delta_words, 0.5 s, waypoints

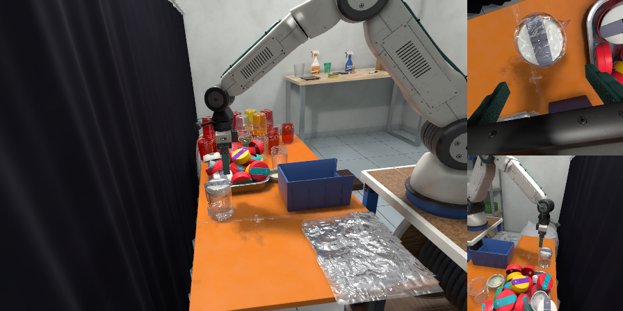R -54 365 806, 0 100 0, -4 0 100, 110. Camera 564, -3 39 92, 100 8 0

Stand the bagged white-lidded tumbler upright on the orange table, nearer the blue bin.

R left 35 down 63 near 4 tipaway 0
